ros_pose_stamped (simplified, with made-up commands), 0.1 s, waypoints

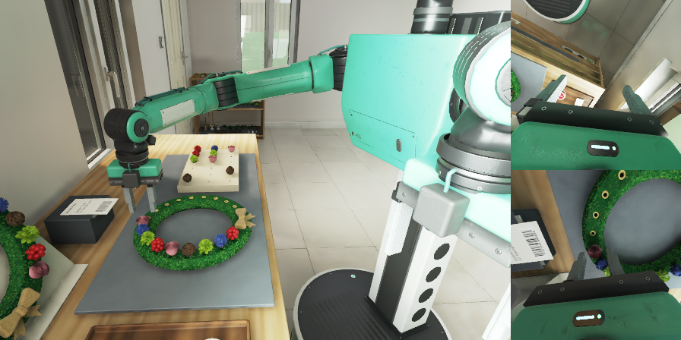R 722 -122 93, 0 -1 -100, -96 27 0, 39. L 417 402 252, 0 0 -100, 0 100 0, 110. Base. Camera 677 544 485, -32 -84 -43, -94 35 1
right_pose: {position: {x: 0.7220, y: -0.1219, z: 0.0935}, orientation: {x: 0.603, y: -0.797, z: 0.003, w: 0.001}}
right_gripper: {position: 0.0392}
left_pose: {position: {x: 0.4169, y: 0.4024, z: 0.2521}, orientation: {x: 0.000, y: -1.000, z: 0.000, w: 0.001}}
left_gripper: {position: 0.1100}
base: {forward: 0.0000, left: 0.0000, turn_left: 0.000}

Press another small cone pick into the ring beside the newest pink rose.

right_pose: {position: {x: 0.6934, y: -0.1673, z: 0.1102}, orientation: {x: 0.605, y: -0.796, z: 0.000, w: 0.002}}
left_pose: {position: {x: 0.4167, y: 0.4011, z: 0.2527}, orientation: {x: 0.000, y: -1.000, z: -0.001, w: 0.000}}
base: {forward: 0.0004, left: 0.0000, turn_left: 0.001}
